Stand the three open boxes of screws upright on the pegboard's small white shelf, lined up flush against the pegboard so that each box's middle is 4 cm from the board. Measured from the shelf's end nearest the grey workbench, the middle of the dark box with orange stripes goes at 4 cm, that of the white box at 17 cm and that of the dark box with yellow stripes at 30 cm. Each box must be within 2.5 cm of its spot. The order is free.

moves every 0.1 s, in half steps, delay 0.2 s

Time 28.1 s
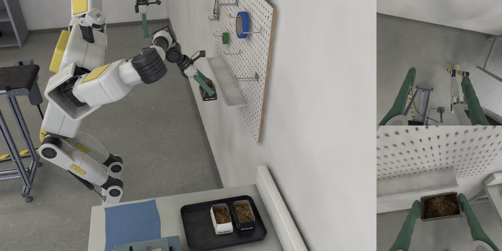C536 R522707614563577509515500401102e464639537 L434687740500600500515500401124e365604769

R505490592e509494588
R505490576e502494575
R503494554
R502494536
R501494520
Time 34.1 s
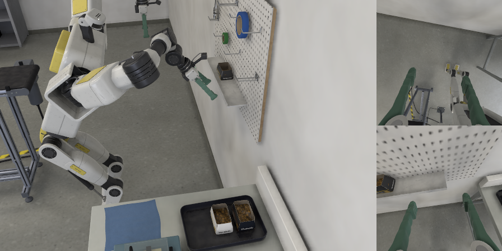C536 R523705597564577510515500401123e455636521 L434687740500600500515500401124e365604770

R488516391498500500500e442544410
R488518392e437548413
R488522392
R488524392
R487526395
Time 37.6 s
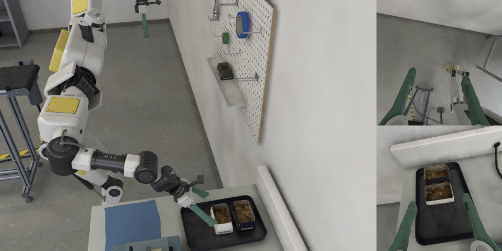C536 R516762472563577510515500401123e394684469 L434687740500600500515500401124e365604770

R537536506e551496514
R527534504e541502513
R521522503e526502510
R512518502
R508508501
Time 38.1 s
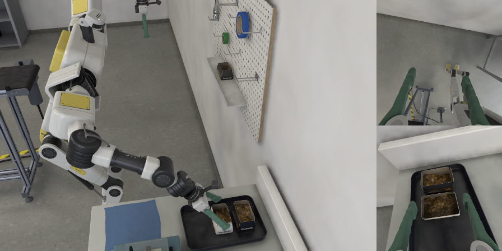C536 R528771474563577510515500401123e409680473 L434687740500600500515500401124e365604769

hold
hold
R498500500500502500463
hold
R500500500500500500500
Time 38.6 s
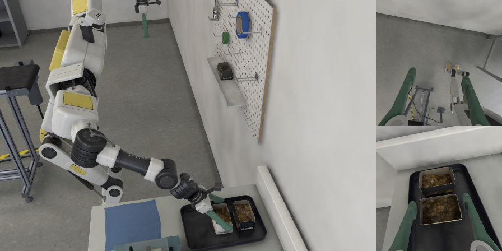C536 R530774475563577510515500401123e412681474 L434687740500600500515500401124e365604769

hold
hold
hold
hold
hold
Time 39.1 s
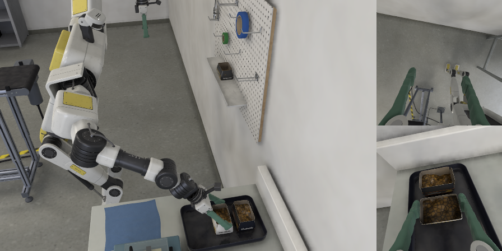C536 R529774475563577509515500401103e412681473 L434687740500600500515500401124e365604769

hold
hold
R500482500
R500460500
R503428508
R501408516
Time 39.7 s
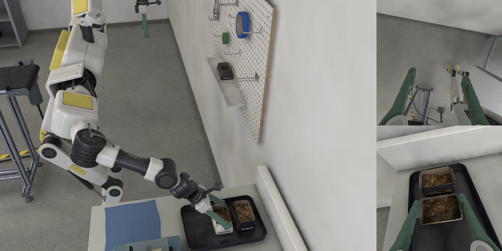C536 R529773474563577509514500401102e411681473 L434687740500600500515500401124e365604769

R502400536
R503406554
R504418572
R504428585
R505434592
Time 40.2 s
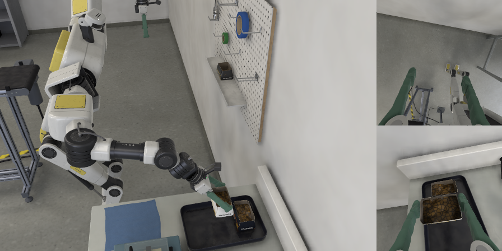C536 R530751481563577509514500401102e407678472 L434687740500600500515500401124e365604769

R506436596
R506438596e531474513
R504442597e535468516
R502446599e542466519
R502450599e546466523
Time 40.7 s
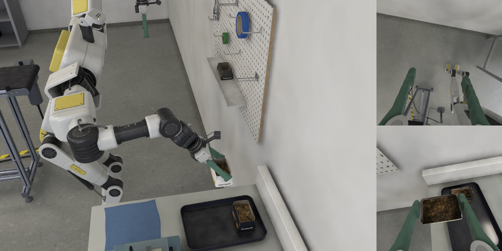C536 R531735505563577509514500401102e412674474 L434687740500600500515500401124e365604769

R502448599e549464526
R501450601e552458532
R499458602
R501460603
R501462603
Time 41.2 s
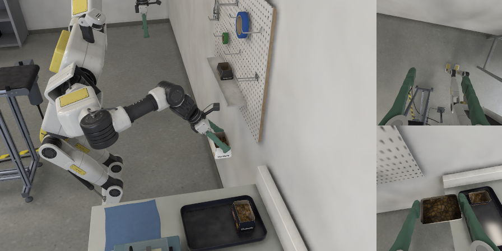C536 R532722531563577509514500401102e424664480 L434687740500600500515500401124e365604769

R499466604e558452553
R499470606e557450560
R499470606e558456565
R497476606e557458572
R498478608e553458576
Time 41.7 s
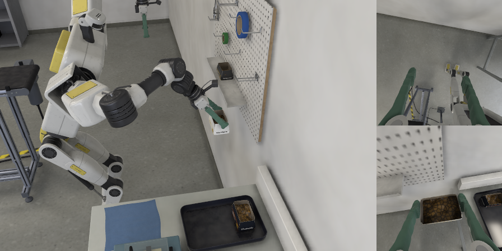C536 R532713559564577509514500401102e440652494 L434687740500600500515500401124e365604769

R495482606e550462581
R496484608e547464587
R496486608e543468590
R496486608e538470593
R495488604e534476594
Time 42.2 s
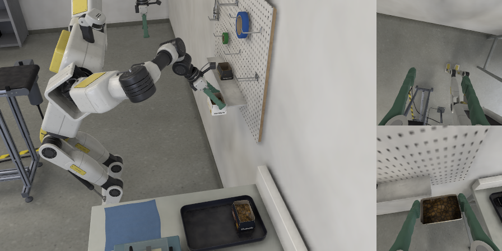C536 R531708588563577509514500401102e454642515 L434687740500600500515500401124e365604769

R496488600e527478591
R496490586e519482580
R495492570e513488567
R496492549e508492545
R497494533e505494530
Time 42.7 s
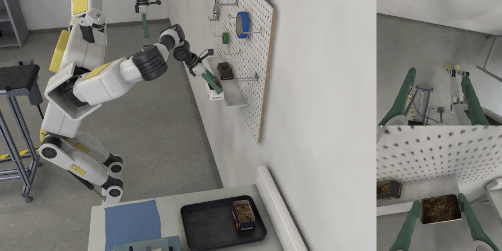C536 R531706615563577509514500401102e463636540 L434687740500600500515500401124e365604769

R498496514e502498514
Re501500504
R498498498
hold
hold
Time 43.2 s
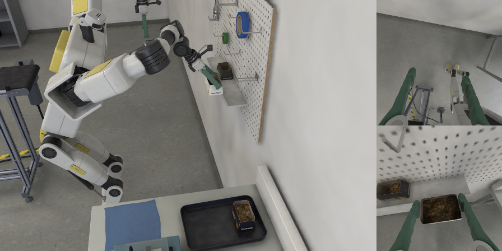C536 R531705623563577509515500401102e465635547 L434687740500600500515500401124e365604769

hold
R514498512
R533500525
R549502538500498500500
R559502547e511508553
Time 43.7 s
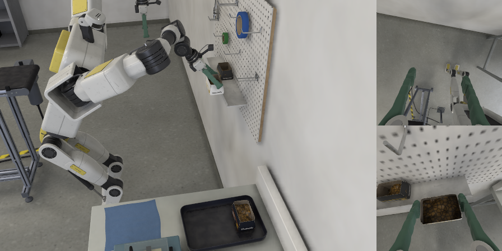C536 R533705624563577509515500401102e465635548 L434687740500600500515500401124e365604770

R559502547e510508559
R552502544e509512555
R545506537e508514549
R539512526500498498500
R529518515
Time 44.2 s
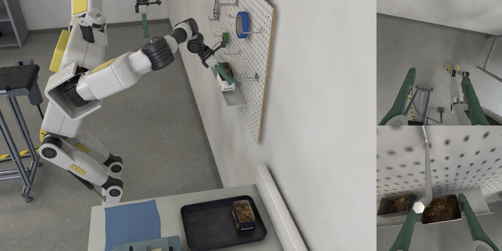C536 R548707636563577510515500401102e468639562 L434687740500600500515500401124e365604769

R517520507
R509518505
R504512501
R502504502
hold
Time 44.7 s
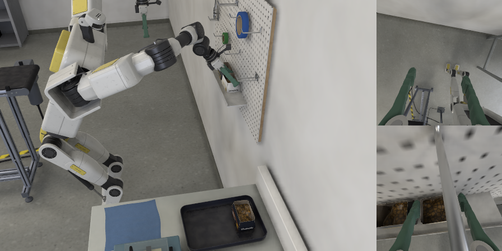C536 R553712639563577509516499401102e470643568 L434687740500600500515500401124e365604769

hold
R502498500500500500500
hold
hold
hold
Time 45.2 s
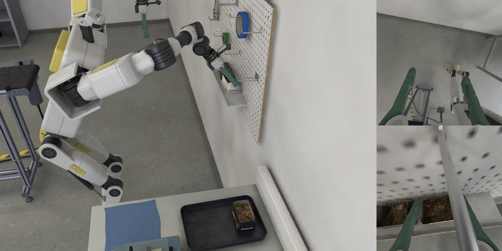C536 R553712639563577509515499401102e470643569 L434687740500600500515500401124e365604770

R500498500500500500500
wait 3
R500498500500500500514
R500502500500498500512
R500506500502498502500
R502508498
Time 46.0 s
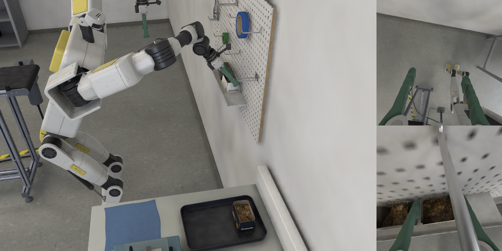C536 R554712639564577509515499401108e470643570 L434687740500600500515500401124e365604769

hold
R500502500
hold
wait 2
R488486498
R473468494500500500510
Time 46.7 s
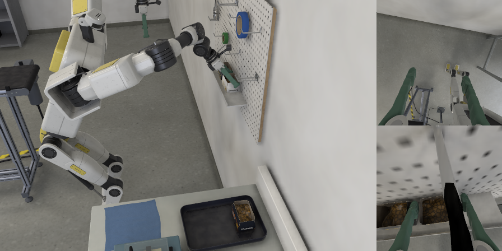C536 R554713639563577510516500401114e470644569 L434687740500600500515500401124e365604769

R455450483
R442446467
R439458439500500500500e479464424
R445478416e478476406
R457490400e478492394
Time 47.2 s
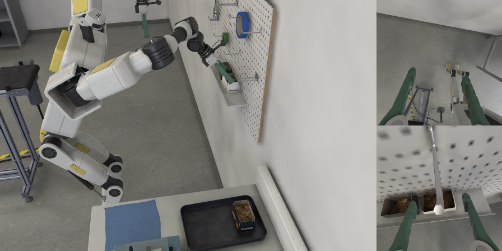C536 R545704636564577510516500401124e468638562 L434687740500600500515500401124e365604770

R466498394e476502392
R478502390e472506395
R489506388e469514398
R498506389e465520400
R502510388e464528407
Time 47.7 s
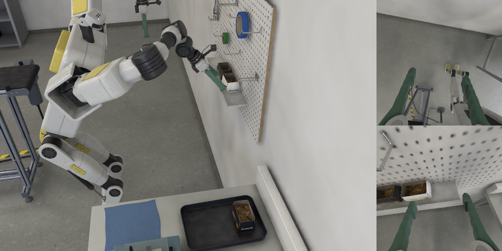C536 R534701610564576510516500401124e461636535 L434687740500600500515500401124e365604770

R506510388e459528410
R504514388
R502514390500502500500
R502516390
R502518390e448534432
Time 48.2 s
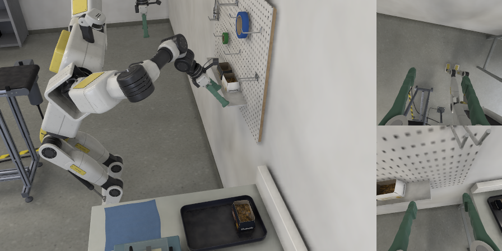C536 R534703580563577510516500401124e451643509 L434687740500600500515500401124e365604770

R500522391
R500524392
R498528393
R497530395
R495534395500502500500e444538457
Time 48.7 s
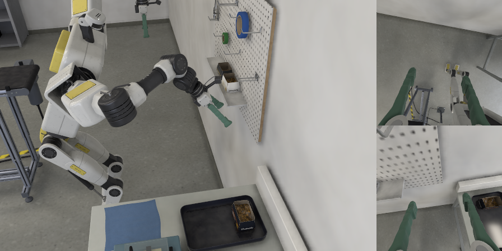C536 R534709550563577510515500401124e436654490 L434687740500600500515500401124e365604770

R495538395e443534461
R493542398
R491544400
R489550400
R488554403
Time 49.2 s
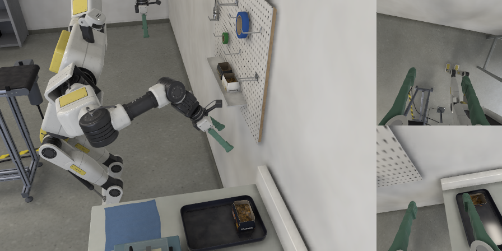C536 R533718522563577510515500401124e421665478 L434687740500600500515500401124e365604769

R488556405
R489556407
R487556407
R489560411
R496566415
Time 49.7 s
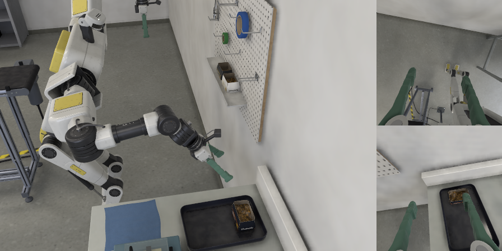C536 R530733496563577510515500401124e409675473 L434687740500600500515500401124e365604769

R505570430
R514570451
R520564472
R520552488
R518536499e523494504
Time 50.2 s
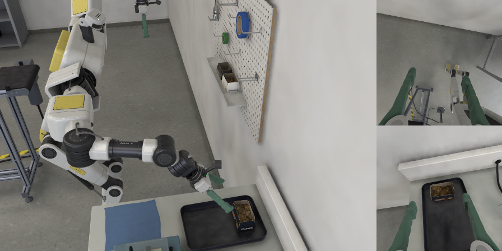C536 R530750476563577510515500401124e407679472 L434687740500600500515500401124e365604769

R512524500
R507510503
R500508500
hold
hold
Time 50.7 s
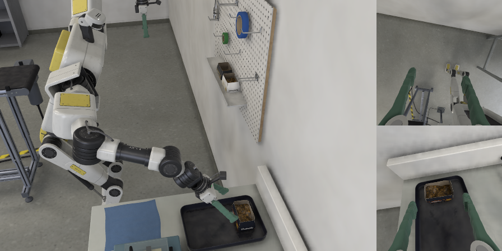C536 R534760475563577509515500401124e412678474 L434687740500600500515500401124e365604769

R500500502
hold
R502502500
R518506501
R537514506
